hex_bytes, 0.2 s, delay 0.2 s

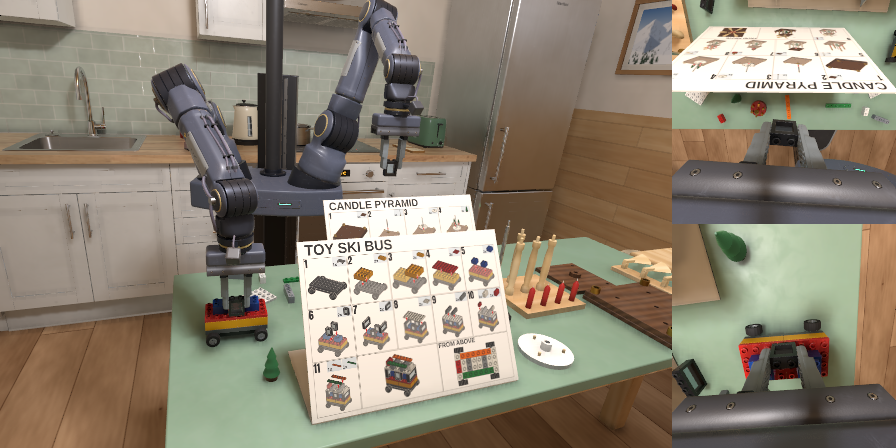R -178 446 721, -1 100 1, -96 -1 -28, 31. L 153 194 1003, 0 100 0, -97 0 -26, 31. Base. Camera 1298, 2 34 94, 100 -6 0

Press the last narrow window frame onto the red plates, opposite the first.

80A802820800800800FD7800800800800800800FEF800800800
